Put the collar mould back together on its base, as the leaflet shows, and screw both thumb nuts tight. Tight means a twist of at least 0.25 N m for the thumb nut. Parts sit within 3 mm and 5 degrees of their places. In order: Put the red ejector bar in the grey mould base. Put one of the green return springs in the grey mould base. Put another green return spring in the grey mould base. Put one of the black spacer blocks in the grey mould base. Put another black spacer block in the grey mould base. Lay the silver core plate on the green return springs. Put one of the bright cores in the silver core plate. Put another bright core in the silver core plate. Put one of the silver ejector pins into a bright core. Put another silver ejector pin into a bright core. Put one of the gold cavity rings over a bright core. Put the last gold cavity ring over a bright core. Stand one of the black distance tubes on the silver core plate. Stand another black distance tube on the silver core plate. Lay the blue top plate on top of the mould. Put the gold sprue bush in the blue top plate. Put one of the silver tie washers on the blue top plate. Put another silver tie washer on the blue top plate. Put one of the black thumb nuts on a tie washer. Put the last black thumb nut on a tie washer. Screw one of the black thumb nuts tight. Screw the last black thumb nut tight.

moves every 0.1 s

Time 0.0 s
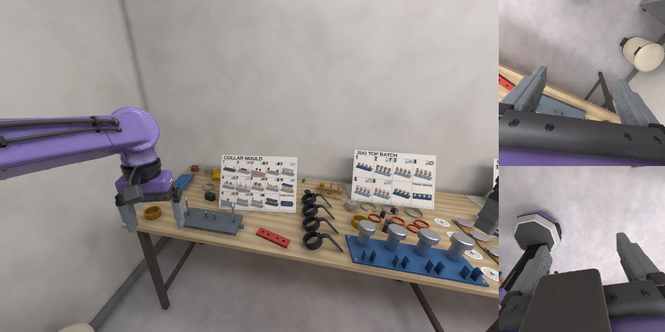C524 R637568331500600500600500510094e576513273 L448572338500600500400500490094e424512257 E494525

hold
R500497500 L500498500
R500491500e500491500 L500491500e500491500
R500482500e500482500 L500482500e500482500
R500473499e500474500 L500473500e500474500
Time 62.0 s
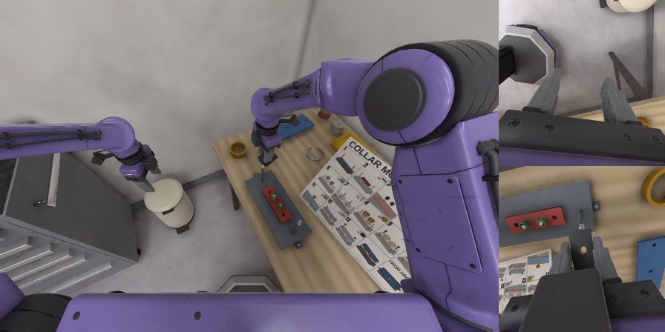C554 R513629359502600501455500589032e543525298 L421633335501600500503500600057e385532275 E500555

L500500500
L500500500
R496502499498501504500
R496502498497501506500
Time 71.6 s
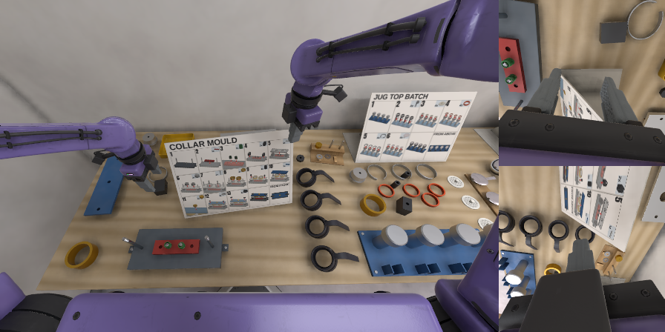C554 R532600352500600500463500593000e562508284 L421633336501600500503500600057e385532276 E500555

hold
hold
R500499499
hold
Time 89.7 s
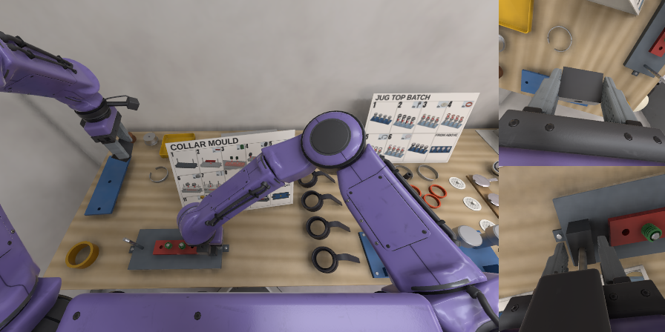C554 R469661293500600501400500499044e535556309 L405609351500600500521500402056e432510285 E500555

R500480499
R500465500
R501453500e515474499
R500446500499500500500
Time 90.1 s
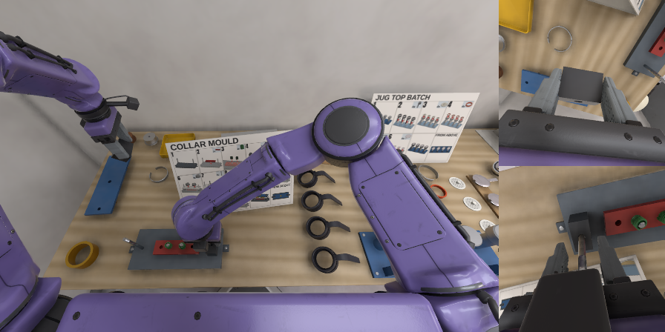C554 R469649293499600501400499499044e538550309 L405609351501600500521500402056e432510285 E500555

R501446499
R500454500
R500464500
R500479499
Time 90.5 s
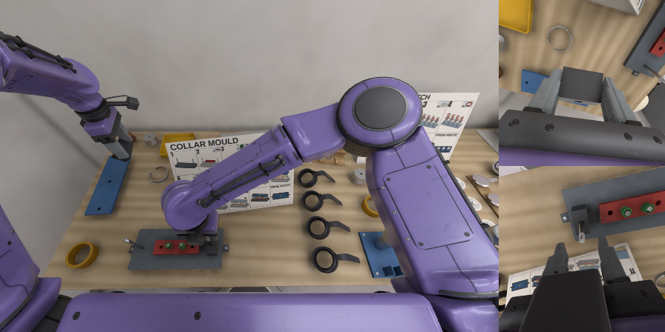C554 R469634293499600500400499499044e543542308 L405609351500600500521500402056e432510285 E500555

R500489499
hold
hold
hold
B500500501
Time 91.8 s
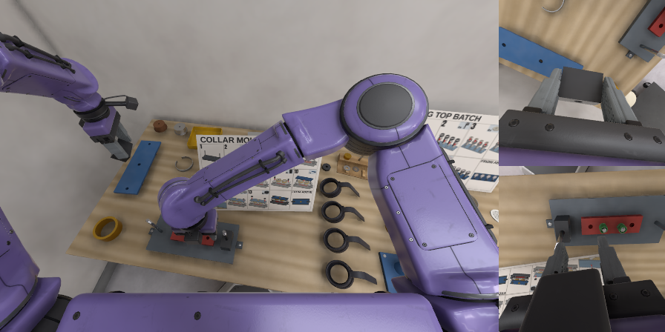C554 R469633293500600500400500499044e544540308 L405609351501600500521500402056e432509285 E500555

R503500501 L504499501 B518500531
B527501550
L496502502 B534502564
R496501502 B538503571
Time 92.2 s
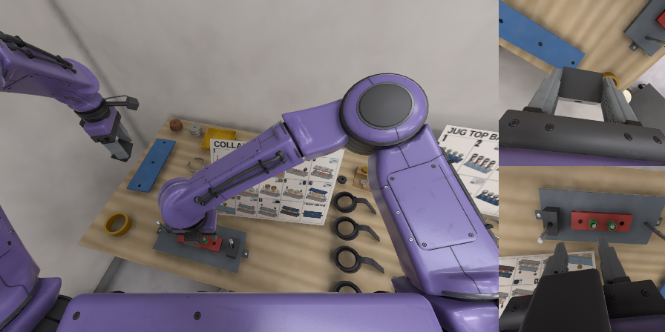C554 R469633293500600500400500499044e542540307 L404609350500600500521500402056e431509285 E500555

L497500499500499500500 B540503572
B538502569
B534502560
B527501549
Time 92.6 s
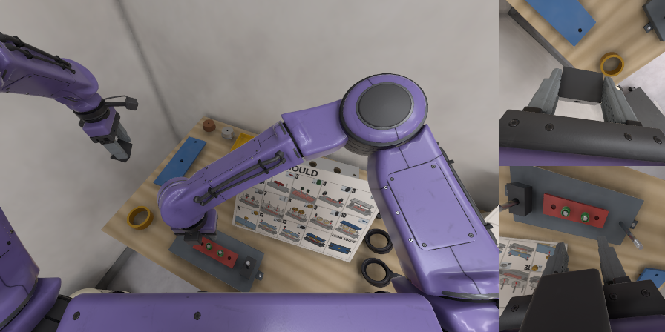C554 R469633292500600500400500499044e541540309 L404609350500600500521500402056e431509284 E500555

L501499499 B518501534
hold
R502499498 L503497499500501500500
hold
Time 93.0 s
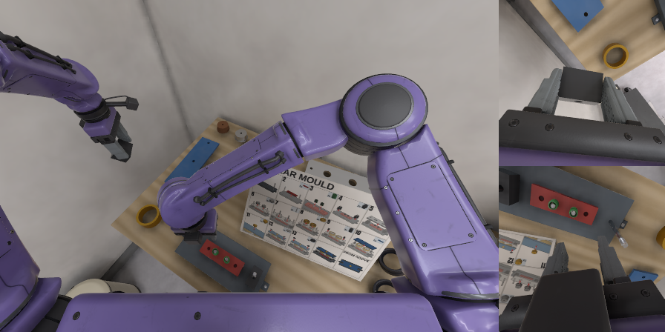C554 R469633292500600500400500499044e544540306 L405610350501600500521500402056e433509284 E500555

L503497499
hold
hold
hold
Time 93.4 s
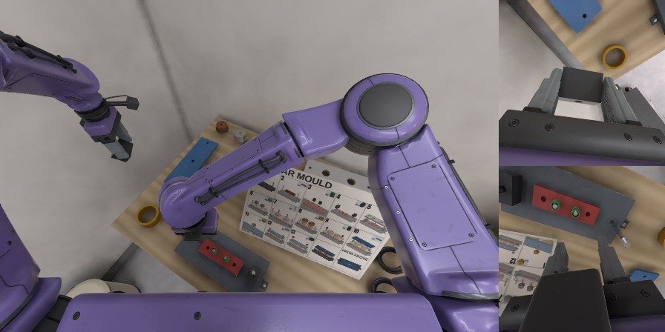C554 R469633293500600500400500499044e543540307 L405609350500600500521500402056e432510285 E500555

hold
hold
hold
hold
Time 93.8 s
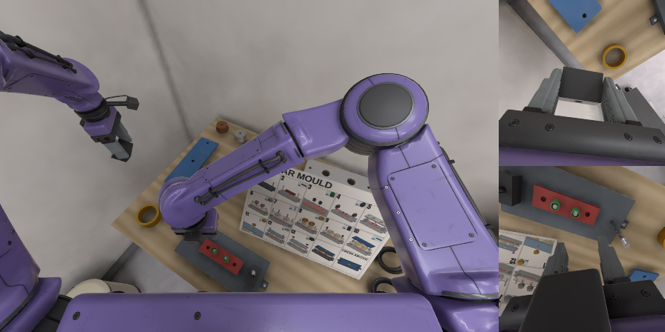C554 R469633293500600500400500499044e543540307 L405609351500600500521500402056e432510285 E500555

hold
hold
R502488500500506500500 L502500496500506501500
R507476503500513500500 L505501493500514503500
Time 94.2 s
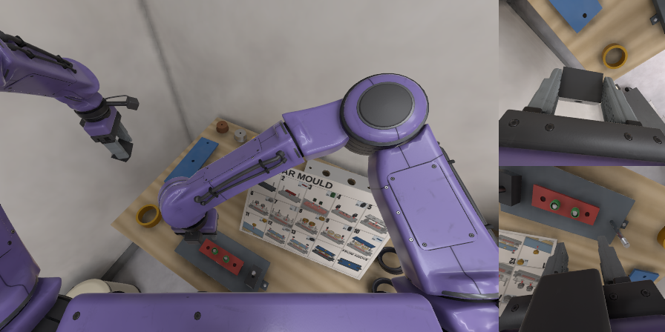C554 R469632293500600500400500500044e543540307 L405609350500600500520500402056e432510285 E500555

R516463509500522500500 L508503489500524505500
R528457514500528500500 L510504486500530506500
R539457521500533500500e546466488 L512505484500535507500
R548460525500535500540e553470486 L513505484501537507500
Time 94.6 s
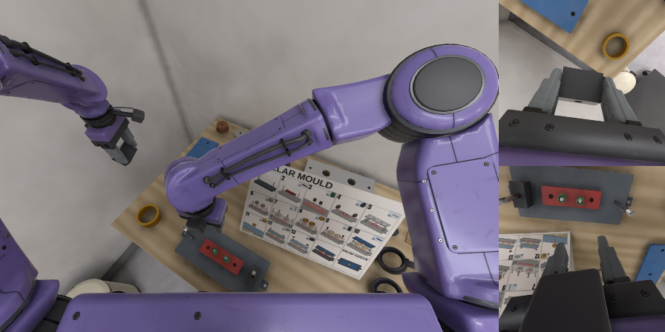C554 R477619297500600500404500528044e553529304 L407611347494600501489500401056e434507282 E500555

R554466529500537500540 L514506484502538507500
R558471531500537499540 L514506484503538507500
R559476532499537499517 L514506484503538506500
R560479532499537499500 L513506484504538506500
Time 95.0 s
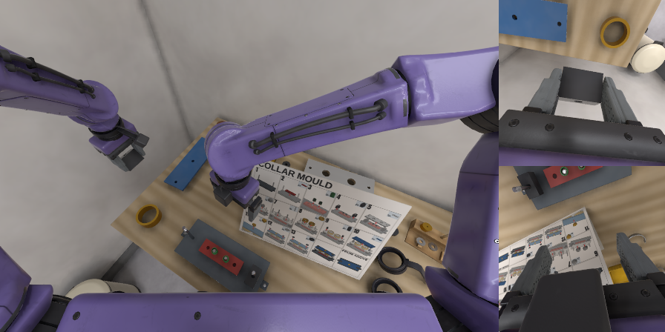C554 R492610305499600500421499561094e571521297 L411613342488599507452500412056e434504276 E500555

R561482533499537499500e550491476 L514506485504538505500
R561483534500537499500e547494475 L514506485505538505500
R561486533500536499500 L515505486506538504500
R560487532500535499500 L515505485507538504500
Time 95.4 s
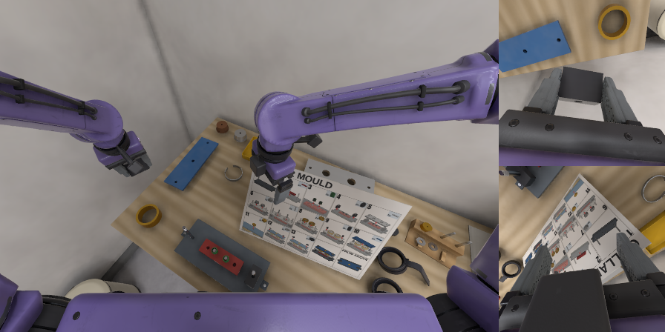C554 R512604317499600500453500588094e588518289 L416615337487598517419500441056e431501269 E500555

R554490529500532499500 L516506485507537503500
R546491525500527499500 L516506485507536502500
R536494520500521499500 L514506487506532501500
R529496516500517499500 L512504490505527500500e482500489
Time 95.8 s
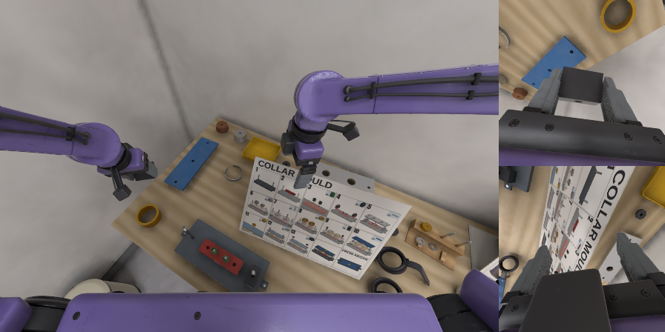C554 R530600327499600500489500599094e596518283 L421617332495595530401500485056e424500263 E500555

R524497513500514499500e511502493 L510504491504523500500e498498494
R524497513500514499500e510503494 L510503491503521500500e510497498
R526497514500515500500 L509503491504520500500e515497500
R530497516500517500500 L509503492504520500500e512498500
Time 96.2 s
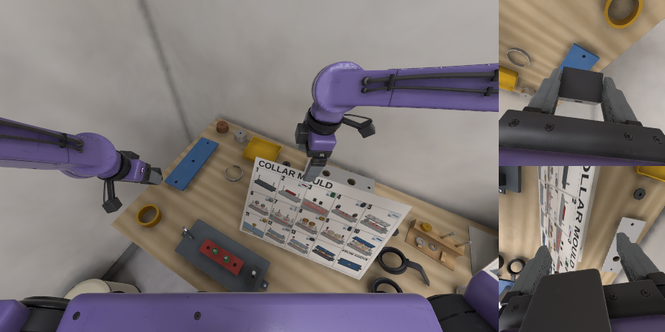C554 R537599331500600500503500600094e601519280 L425619329503594534400500508056e426499261 E500555

R531497517500518500500 L508503492504520499500e508499500
R535497519500520499500 L509503491504522499500e502500500
R542498523500525499500 L512504489505526498500e495501499
R550500527500530499500 L515504487506531498500e486503498
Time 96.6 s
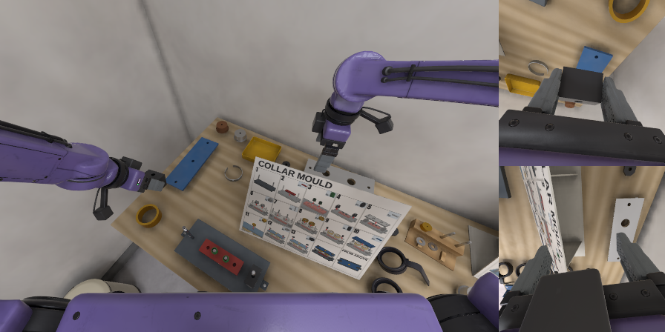C554 R548598337500600500524500597094e604520278 L427620326512593536405500531056e427499262 E500555

R557503531500534500500 L517506484507535497500e478505499
R560508532500535500500 L518506483507538496500e472507499
R561513533500536500500 L518507482506538495500e469509502
R559520532500536499500 L518507481505539494500e471511504
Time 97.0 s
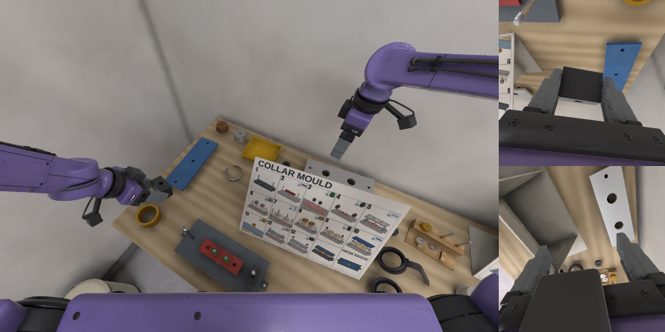C554 R568600348499600499563501578094e607522277 L434623321532589533428500569056e418501261 E500555

R556528531500537499500 L517507480504538494500e475512508
R551537529501537499500 L517507480504538493500e480512512
R545547525501537499500 L517508479503538493500
R536556520501537499500 L517508478502538493500
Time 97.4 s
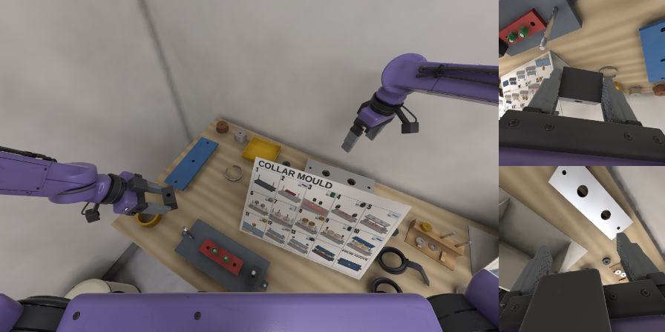C554 R586611358499600500589501545094e607527282 L440625314551584519465500594056e411505265 E500555

R525563514500536499500 L516509479501538493500
R515567509500536499500e491522526 L514509479500538493500
R507570504501536499500e490524527 L513510479500538492500
R503570501501536500500 L512510479499537492500
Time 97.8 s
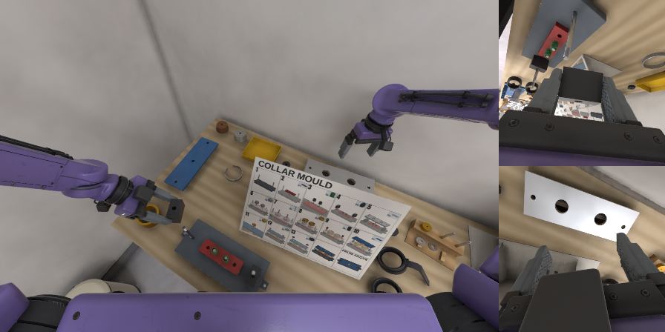C554 R593629362500600499600500509094e604534291 L444628308560580498503500600056e408509273 E500555

R500566500501534500500 L510511481499535493500
R499559499501531500500 L508512485498530494500
R498547500501524500500 L504513490498521496500
R499535500501517500500 L502513494499513497500
